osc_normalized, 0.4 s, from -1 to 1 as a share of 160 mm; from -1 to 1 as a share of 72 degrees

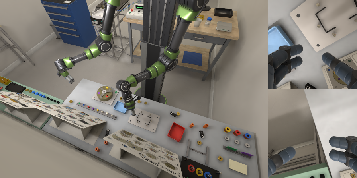R 486 -553 951, 0 0 -100, 9 100 0, 50, tips 0 -34 131, 12 33 132, -12 33 132. L 482 86 971, 0 0 -100, 51 86 0, 32, tips 0 25 146, 12 -24 146, -12 -24 147. Base. Camera 798 337 1808, -48 -32 -81, -50 86 -4

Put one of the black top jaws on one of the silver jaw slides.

[0.000, 0.000, 0.000, 0.000, 0.000, 0.000, 0.20, 0.000, 0.000, 0.000, 0.000, 0.000, 0.000, 0.000, 0.000, 0.000, -0.088, 0.343, -0.025, 0.007, 0.000, 0.209, 0.50, 0.000, 0.000, 0.000, 0.000, 0.000, 0.000, 0.000, 0.000, 0.000, 0.000, 0.000, 0.000]
